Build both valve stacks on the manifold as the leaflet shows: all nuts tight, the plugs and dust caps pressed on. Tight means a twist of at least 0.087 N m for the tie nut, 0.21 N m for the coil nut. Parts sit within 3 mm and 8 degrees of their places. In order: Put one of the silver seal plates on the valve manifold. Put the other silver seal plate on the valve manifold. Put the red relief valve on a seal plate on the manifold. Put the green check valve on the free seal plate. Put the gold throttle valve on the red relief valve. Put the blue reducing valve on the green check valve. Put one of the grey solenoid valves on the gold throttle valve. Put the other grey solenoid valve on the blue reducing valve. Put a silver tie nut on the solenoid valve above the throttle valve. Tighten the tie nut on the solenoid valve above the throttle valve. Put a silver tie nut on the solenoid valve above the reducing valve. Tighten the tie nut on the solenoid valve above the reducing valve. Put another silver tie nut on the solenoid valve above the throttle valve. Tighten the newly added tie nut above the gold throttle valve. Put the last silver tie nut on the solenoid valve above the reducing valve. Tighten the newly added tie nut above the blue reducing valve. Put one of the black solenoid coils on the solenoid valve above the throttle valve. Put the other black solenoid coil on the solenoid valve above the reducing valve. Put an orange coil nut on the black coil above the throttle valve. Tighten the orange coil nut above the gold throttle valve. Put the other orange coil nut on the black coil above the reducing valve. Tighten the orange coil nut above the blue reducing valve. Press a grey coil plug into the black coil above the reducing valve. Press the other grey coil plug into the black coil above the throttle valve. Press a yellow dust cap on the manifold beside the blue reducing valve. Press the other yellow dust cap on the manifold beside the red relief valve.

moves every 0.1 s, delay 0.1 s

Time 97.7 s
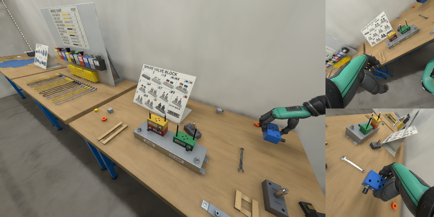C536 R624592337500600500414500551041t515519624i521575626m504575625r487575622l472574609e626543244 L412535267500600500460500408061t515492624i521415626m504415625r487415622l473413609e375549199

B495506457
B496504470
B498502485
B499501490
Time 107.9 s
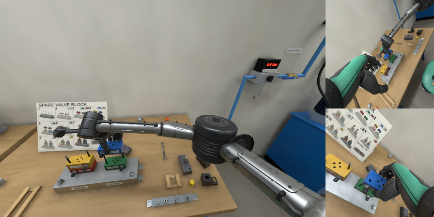C532 R443601335500600497486503599041t516519624i521575625m504575625r488575622l473574609e532553300 L410538276501600500460500408061t515492624i521415626m504415625r487415622l473413609e380534187

R500498499
hold
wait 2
R500510499
R500522499t500526493i499487497l499499500
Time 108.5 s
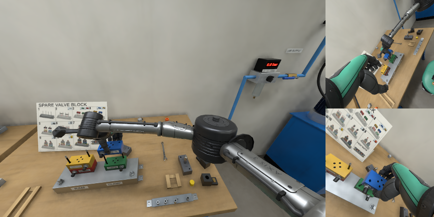C532 R442601335500600497486502599041t515519624i522575625m504575625r488575622l473574609e532553300 L410538276501600500460500408061t515492624i521415626m504415625r487415622l473413609e380534187

R501530499
R501529500
R501525499500500501500
R501519499
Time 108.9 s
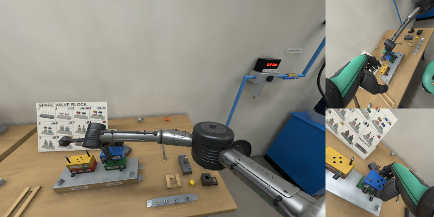C532 R442613335500600497486503599041t515519624i521575625m504575625r488575622l472574609e532559299 L410538276501600500460500408061t515492624i521415626m504415625r487415622l473413609e380534187

R501513500
R501509500t500527492i500485497l500499500
R501504499
R501501499
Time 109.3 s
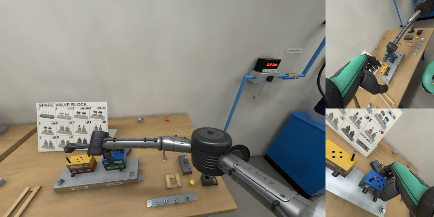C532 R443619335499600497486503599040t516520624i521575625m504575625r488575622l472574609e531562298 L410538276501600500460500408061t515492624i521415626m504415625r487415622l473413609e380534187

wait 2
R500500500t499514497i500493499m500496499r500498500
Rt499500500i500499500m500499500r500499500l500499500
Rt500499500i500501500m500501500r500501500l500501500
Rt500499500i500502500m500502500r500502500l500502500
Rt500499500i500502500m500503500r500503500l500503500
Rt500498500i500503500m500503500r500503500l500504500
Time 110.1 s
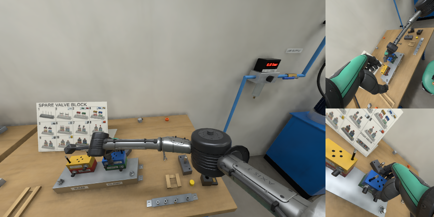C532 R442620335499600497486502599045t516517624i521577625m504577625r488577622l472575609e531562298 L410538276501600500460500408061t515492624i521415626m504415625r487415622l473413609e380534187

Rt500491500i500508500m500508500r500508500l500511500
Rr500508500l500511500
Rt499494500i500505500
hold
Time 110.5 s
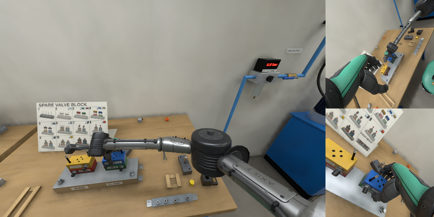C532 R442620335499600497486502599061t515509624i521585625m504585625r487585622l472587609e531562298 L410538276501600500460500408061t515492624i521415626m504415625r487415622l473413609e380534187

hold
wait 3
R500487500e501491503
R501474500
R504459499
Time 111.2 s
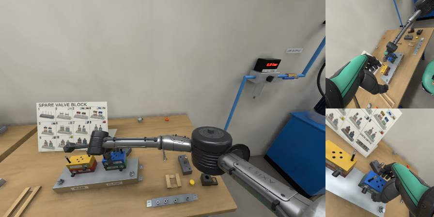C532 R442614335499600498486502599062t515508624i521585625m504585625r487585622l472588609e532559299 L410538276501600500460500408061t515492624i521415626m504415625r487415622l473413609e380534187

R509450497500499500500
R523450493500497500500e527479512
R539457489500496499500 L502500500t500503500i500497500m500497500r500497500l500497500
R550465486500495499500 L510505504500502500500m500496500
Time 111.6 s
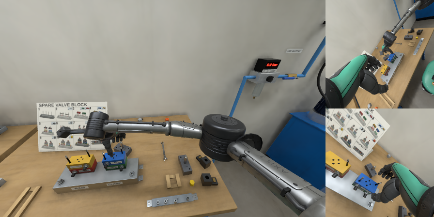C532 R452595332499600498483501598062t515508624i521585625m504585625r487585622l472588609e543551303 L411539277501600500460500408062t515492625i521415626m504415625r487414622l473412609e380534187

R555469484499494500500 L519512510500504500500i500497500r500497500
R556471484499494500500e558491501 L530520516500507501500
R556472484499494499500e557488497 L538526520500509501500
R556472484499494499500 L544530523500510500500
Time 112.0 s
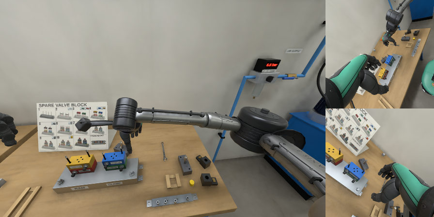C532 R474583326499600499474501597062t515508624i521585625m504585625r487585622l472588609e566548304 L422546282500600500452500412068t515494625i521412626m504411625r487411622l473410609e377534194

R556472484499494499500 L546532525500510500500
R556471484500494499500 L547532525500511500500
R556472483499494499500 L547532525501511500500
R556472483499494499500 L547532525501511499500
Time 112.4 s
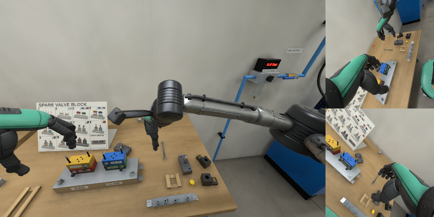C532 R497571319499600499466500594062t515508624i521585625m504585625r487585622l472588609e589544297 L441559293499600499439499421068t515494625i521412626m504411625r487411622l473410609e372536215

R556472484499494499500e553487464 L548532525501511499500
R556472484499494499500 L548532525501511500500
R555471484499494500500 L547531526501511500500
R556471484499494500500 L547532525501511500500
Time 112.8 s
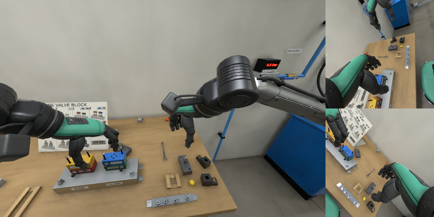C532 R520559312500600500458500591062t515508624i521585625m504585625r487585622l472588609e611540280 L461573303500600499427499432068t515494625i521412626m504411625r487411622l473410609e375545241

R556471484500494500500 L547532525501511500500e525521553
R556471483500494500500 L548532525501511500500e529519549
R555471484499494500500 L547532526501511500500
R555471484499494500500 L547532526501511499500
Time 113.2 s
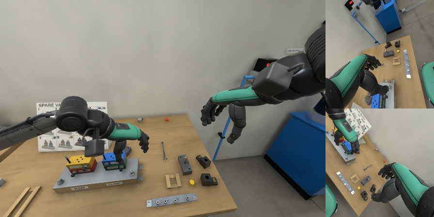C532 R543548305500600500451500587062t515508624i521585625m504585625r487585622l472588609e625535252 L481587314500600499417499445068t515494625i521412626m504411625r487411622l473410609e387553262

R556471484499494500500 L547533526501511499500
R556471484500494500500e504500445 L547532526501511500500
R555473485500494500500 L547532526501511500500
R547484487500495500500 L547533526501511500500
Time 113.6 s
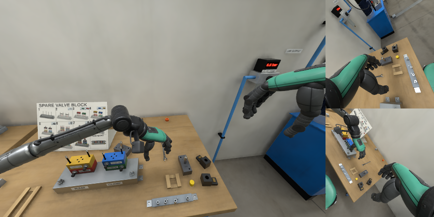C532 R566536299500600501443499582062t515508624i521585625m504585625r487585622l472588609e628535228 L500600324500600499409499459068t515494625i521412626m504411625r487411622l473410609e405561277

R536497490499497500500 L547533526501511499500
R520507495499498500500 L546532526501511499500e550510520
R507512498 L545532525501510500500e553508516
R500509500 L540528523502509500500e551507511
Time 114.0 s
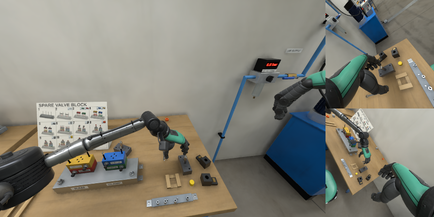C532 R575537296500600500441500580062t515508624i521585625m504585625r487585622l472588609e627536218 L520614334499600499403499474068t515494625i521412626m504411625r487411622l473410609e426566285

L534523519501508499500e546506506
L524517514501505499500
L515511510501503499500
hold
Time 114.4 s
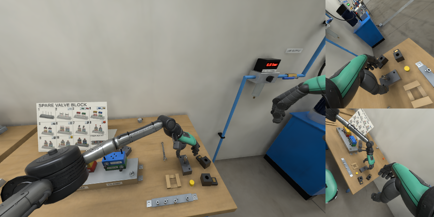C532 R575538296500600500441500580062t515508624i521585625m504585625r487585622l472588609e626536217 L531622340500600499402500483068t515494625i521412626m504411625r487411622l473410609e442568287

L501501502
L499500500501500500500
L500500500
L500501500
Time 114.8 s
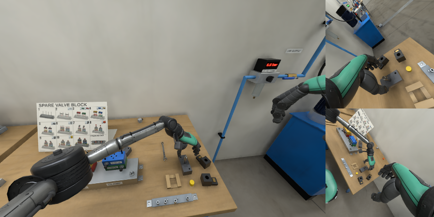C532 R575538296500600500441500580062t515508624i521585625m504585625r487585622l472588609e627536217 L531622341500600500401500483068t515494625i521412626m504411625r487411622l473410609e442568287

L500510501
L498522501
R500500500 L498532502
L498536502t500497500i500502500m500503500r500503500l500503500
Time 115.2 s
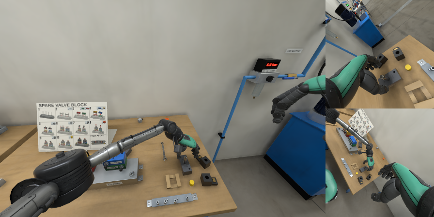C532 R575538296500600500441500580062t515508624i521585625m504585625r487585622l472588609e627536217 L531630341500600500401500483068t515494625i521412626m504411625r487411622l473410609e444571286

L498534501t500496500i500501500m500501500r500504500l500504500
L499529500t500484499i500508500m500504500e507505497
L500522500501499500500t500498500i500503500l499501500e505501500
L500515500t500488499i500507500m500505500e504500500
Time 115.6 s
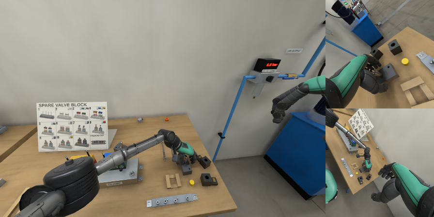C532 R575538296500600500441500581062t515508624i521585625m504585625r487585622l472588609e627536217 L530642341500600500402500483053t515484624i521417626m504415625r487415622l473414609e448574284

L500508500t500506500i500499500m500501500
hold
Lt500508500
Lt500497500i500503500m500503500r500503500l500504500
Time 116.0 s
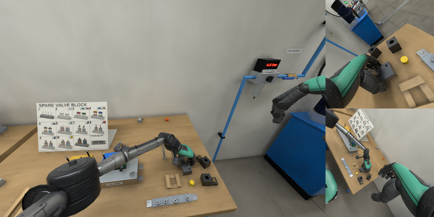C532 R575539296500600500441500580062t515508624i521585625m504585625r487585622l472588609e627536217 L530645342500600501402500482058t515489624i521417626m504416625r487415622l472414609e448575284

Lt500489500i500510500m500509500r500508500l500509500
Lt500488500i500512500m500512500r500512500l500512500
Lt500494500i500507500m500508500r500509500l500505500
Lt500492499i500503499m500499500r500504500l500502500
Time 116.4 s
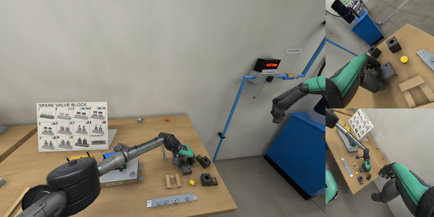C532 R575539296500600500441500581062t515508624i521585625m504585625r487585622l472588609e627536217 L530645342500600501402500482043t515483625i521425626m504425626r487425622l472424609e448574284

L499500500t502476494i499510497m501502498r501503499
Lt503463488i499517495m501506497r501505499
Li499518496m500508498
Lt503463488i499522495m500511498l500503500
Lr500506499
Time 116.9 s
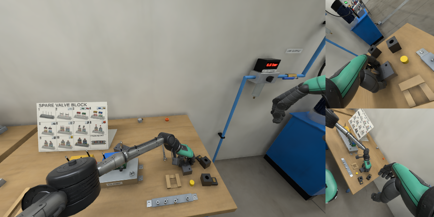C532 R575538296500600500441500581062t515508624i521585625m504585625r487585622l472588609e627536217 L530645342500600501402500482040t516479624i521425625m504424625r488424622l472424609e448575284

Lt503464487
Lt503463487l501503500
hold
L500497500
L499487500
